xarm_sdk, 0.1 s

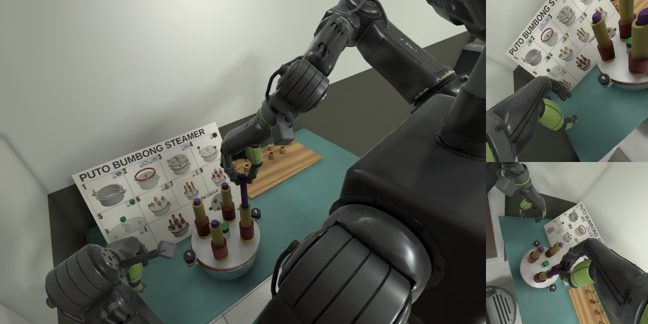R 314 116 1123, 0 -1 -100, 81 58 0, 7, tips 15 34 124, 24 56 125, 6 58 125, -10 42 60, -21 40 54. L 369 369 972, 0 0 -100, -93 36 0, 41, tips 15 -19 124, 23 -75 125, 6 -75 125, -10 -40 66, -22 -39 60. Base. Camera 11 356 1470, 61 -49 -62, -66 -75 -6
right.set_servo_cartesian([314.1, 116.1, 1123.5, -179.8, 0.6, 125.7])
right.set_gripper_position(65)
right.move_thumb(15.4, 34.5, 124.4)
right.move_index(24.2, 55.7, 125.0)
right.move_middle(6.5, 58.0, 125.4)
right.move_ring(-9.9, 42.0, 59.6)
right.move_little(-21.5, 40.0, 54.3)
left.set_servo_cartesian([368.8, 369.1, 972.0, -180.0, 0.1, -110.8])
left.set_gripper_position(359)
left.move_thumb(15.1, -19.3, 124.0)
left.move_index(23.4, -74.7, 125.3)
left.move_middle(6.5, -75.0, 125.0)
left.move_ring(-9.7, -40.0, 66.5)
left.move_little(-21.5, -39.4, 60.0)
base.move(0.0, 0.0, 0.0)

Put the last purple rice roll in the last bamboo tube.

right.set_servo_cartesian([314.5, 115.1, 1121.5, -179.8, 0.6, 125.6])
right.set_gripper_position(0)
right.move_thumb(15.4, 37.7, 123.5)
right.move_index(23.7, 53.7, 124.2)
right.move_middle(6.4, 56.6, 124.7)
right.move_little(-21.2, 39.9, 54.3)
left.set_servo_cartesian([368.7, 369.3, 972.0, -180.0, 0.2, -110.8])
left.set_gripper_position(361)
left.move_thumb(15.2, -19.1, 124.1)
left.move_index(23.4, -73.9, 124.8)
left.move_middle(6.0, -75.0, 125.1)
left.move_ring(-9.7, -40.5, 66.1)
left.move_little(-21.4, -38.9, 59.7)
base.move(0.1, -0.1, 0.0)
